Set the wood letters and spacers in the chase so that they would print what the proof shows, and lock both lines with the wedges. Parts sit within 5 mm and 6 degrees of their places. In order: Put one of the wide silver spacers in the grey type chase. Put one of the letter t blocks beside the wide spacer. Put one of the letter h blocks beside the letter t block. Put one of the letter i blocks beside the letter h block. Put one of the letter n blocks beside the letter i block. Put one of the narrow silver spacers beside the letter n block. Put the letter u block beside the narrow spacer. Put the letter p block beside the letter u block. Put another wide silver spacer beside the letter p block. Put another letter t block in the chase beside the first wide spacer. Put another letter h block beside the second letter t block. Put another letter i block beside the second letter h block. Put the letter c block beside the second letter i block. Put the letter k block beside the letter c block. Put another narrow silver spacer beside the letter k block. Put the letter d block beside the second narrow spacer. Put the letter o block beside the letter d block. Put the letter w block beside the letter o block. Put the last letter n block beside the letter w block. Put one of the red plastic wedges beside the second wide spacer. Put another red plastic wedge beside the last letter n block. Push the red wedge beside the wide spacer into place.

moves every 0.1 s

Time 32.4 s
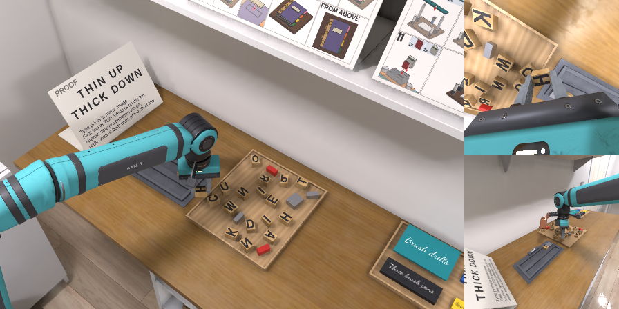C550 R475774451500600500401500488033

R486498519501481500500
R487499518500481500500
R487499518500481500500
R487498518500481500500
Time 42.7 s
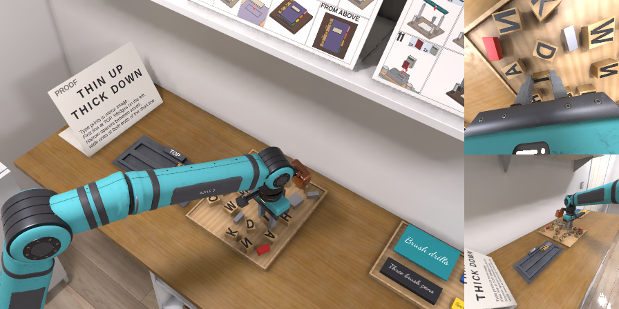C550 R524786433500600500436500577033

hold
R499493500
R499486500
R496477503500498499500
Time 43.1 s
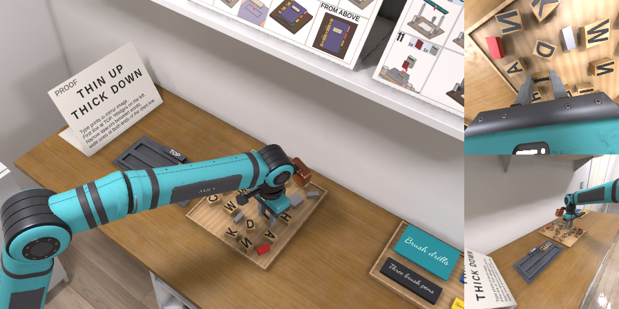C550 R524783433500600500436500577033

R491474507500495499500
R480476514500489500500
R471481520500484500500
R466486523500481500500
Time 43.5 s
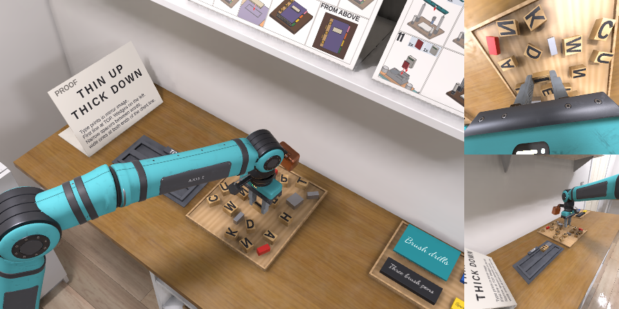C550 R516775439500600500425500566033

R466490523500480500500
R468495521500480501500
R470497519500480501500
R473498517501481500500
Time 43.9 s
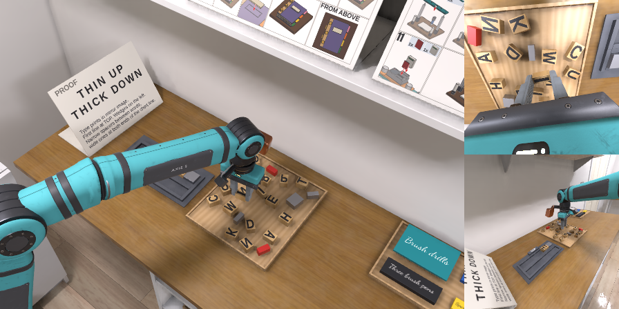C550 R504773447500600499410500543033

R474498517501481500500
R476498516500481500500
R477499517500480500500
R478499515500480500500
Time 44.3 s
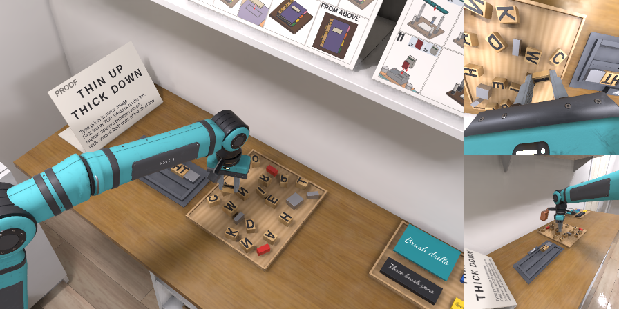C550 R495773453501600500402501519033

R479499514500480501500
R479498514500480501500
R480498514501480500500
R479498514501481500500
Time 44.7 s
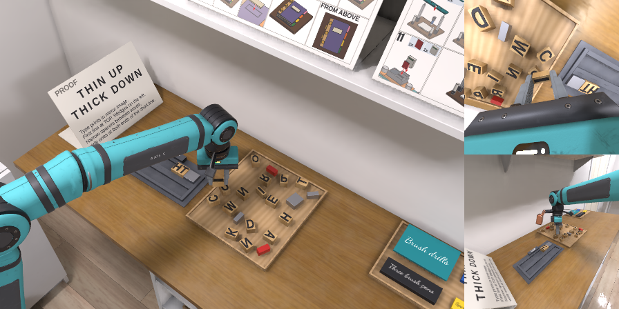C550 R488773458500600500400500492033

R479498514500481500500
R478499515500480500500
R477499515500480500500
R476498516500480500500
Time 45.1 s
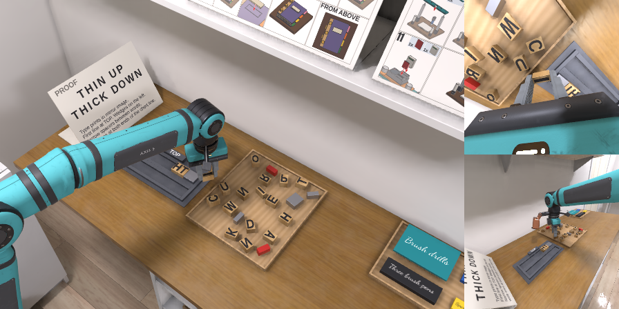C550 R479773464500600500406500466033

R475498517500481500500
R474498519500481501500
R472499521500480501500
R469500523500480501500
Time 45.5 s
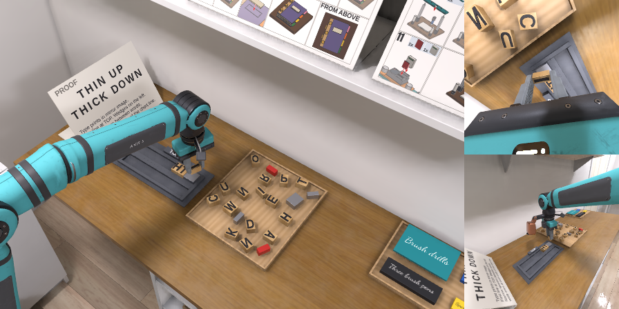C550 R469773471500600500418500443033

R466502524500480500500
R463504526501481500500
R463508527501481500500
R468513522500484501500
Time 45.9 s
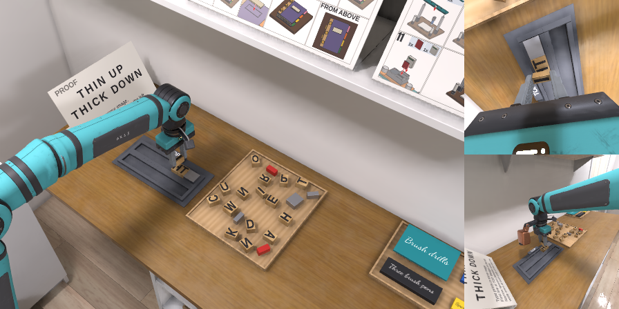C550 R456776481501600500435500424033

R475517516500488501500
R486517508
R494513502501498500500
R498509499
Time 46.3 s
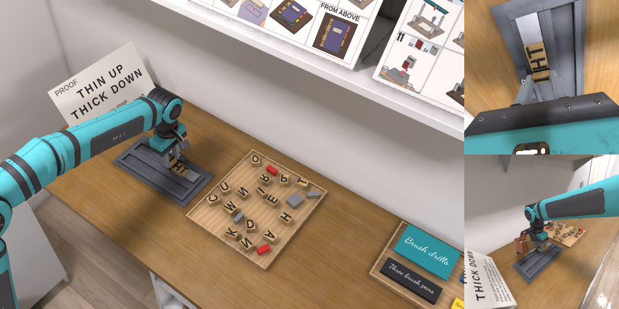C550 R451782484500600500442500419033

R499505499
R499502499
hold
hold
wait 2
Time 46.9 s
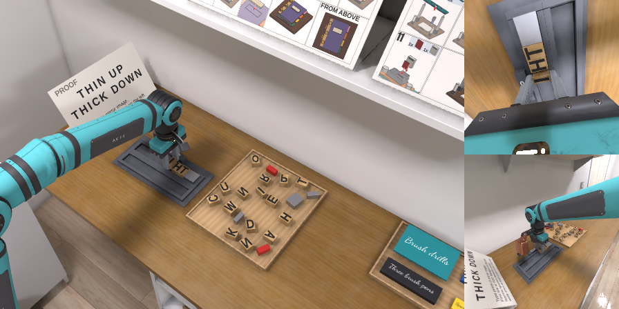C550 R451783484500600500441500419033

hold
R500499499
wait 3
R500499500
hold
hold
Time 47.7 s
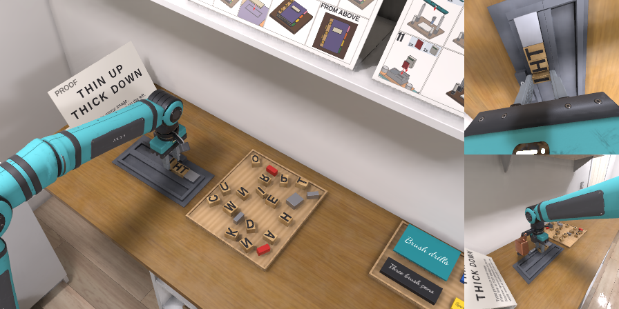C550 R451784484500600500441500419033

R500500499
R500501499
R500503500
R499503500
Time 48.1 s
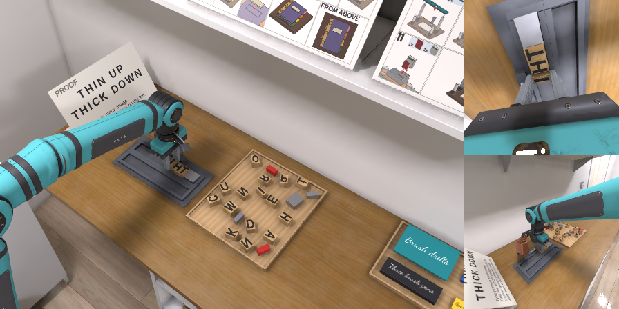C550 R451784484500600500441500419033

R499503500
R499504500
hold
R500500499
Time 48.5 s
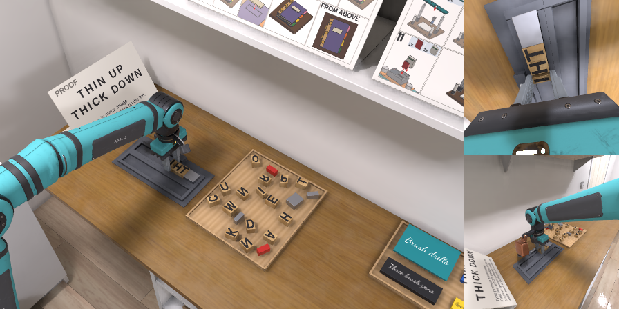C550 R451786484500600500441500419033

hold
hold
hold
R500499499500500500514
R499500499500500500505
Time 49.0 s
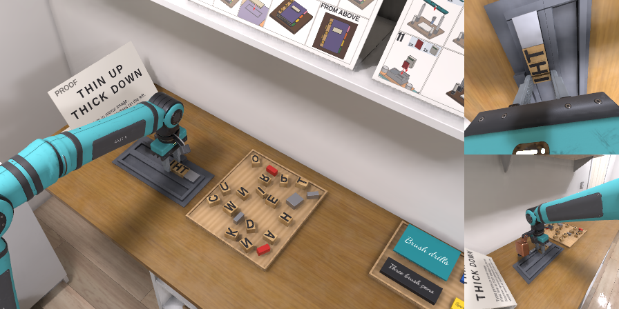C550 R451786483499600500442500419042

hold
hold
hold
hold
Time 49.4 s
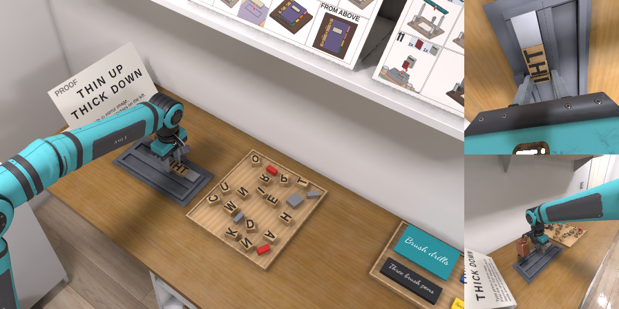C550 R451786484500600500441500419038

hold
R500492500
R501485500500500500505
R504478498500503500500
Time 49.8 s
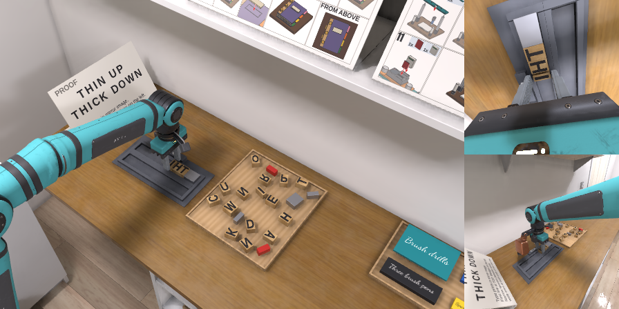C550 R452783484500600500441500419043

R509475495500506500500
R516478491500512500500
R522484488500516500500
R526490486500519500500
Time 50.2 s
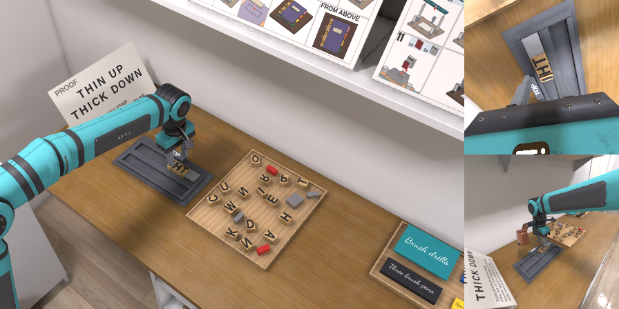C550 R458776481499600500429500430043

R526493486500519499500
R524494487500520499505
R521496488500520499500
R519498489500520500497
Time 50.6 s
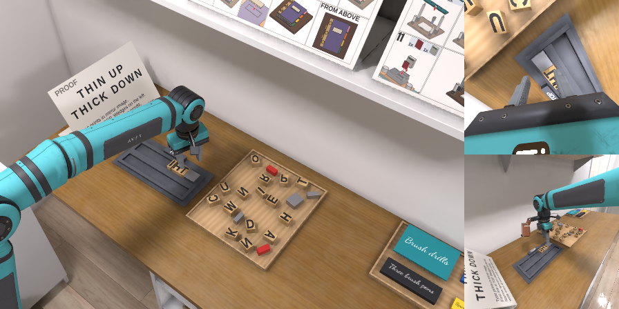C550 R468774476500600500413500451048

R517499489500519500500
R517499489500519500500
R516499490500519499500
R515500491500520499500
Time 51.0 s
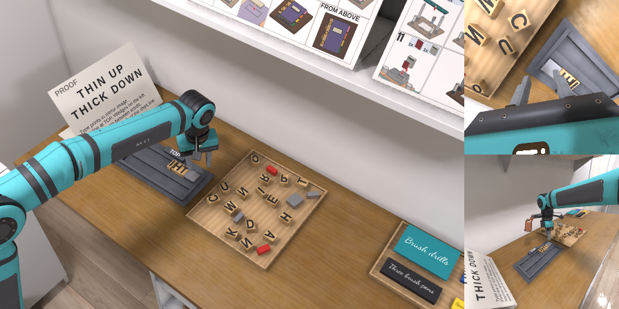C550 R474774473500600500403500475045

R515500491500520500500
R515499491500520500500
R515499491499519500500
R515499491499519499500
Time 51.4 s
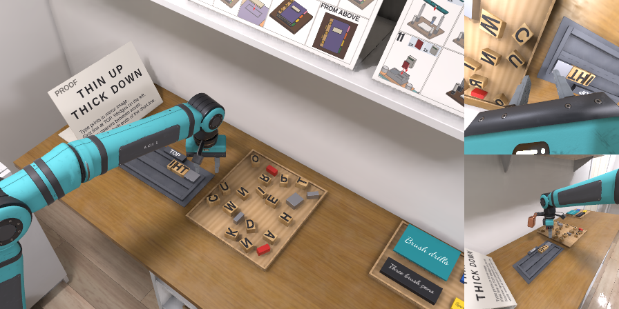C550 R481775469499600500400499501045

R516499492500519499500
R516499492500520499500
R516499491500520500500
R518499489500519500500
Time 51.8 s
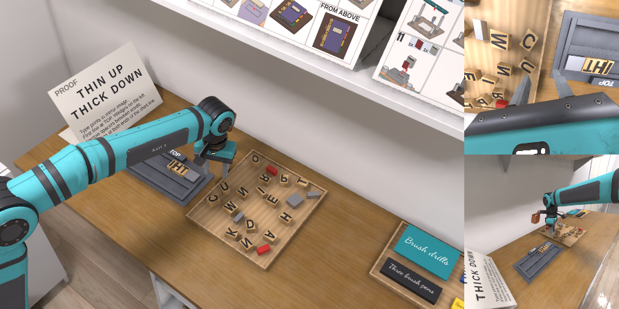C550 R487775466500600500404500528045

R519499489500519500500
R521498488500519499500
R522499488500520499500
R526500486500520499500
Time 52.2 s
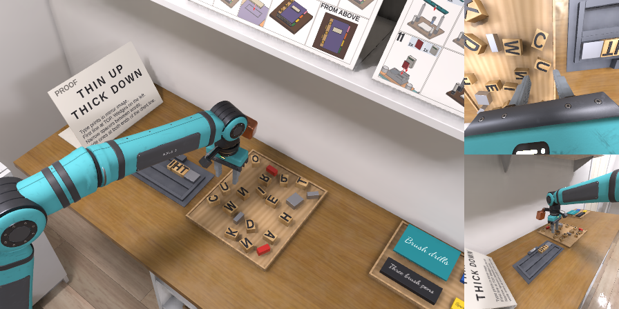C550 R496775462500600500414500552045

R528503485500519500500
R527506485500516500500
R521510487500513500500
R512513492500508499500
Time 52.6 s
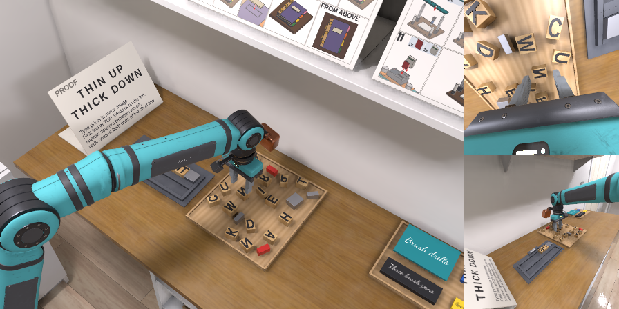C550 R506778457499600500427499568045

R504515497
R500514499
R499513499
R499510499
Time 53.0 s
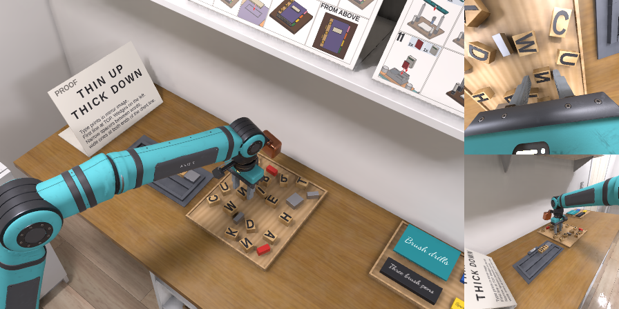C550 R507784457500600500428500569045

R499507499
R499504500
hold
R499499500
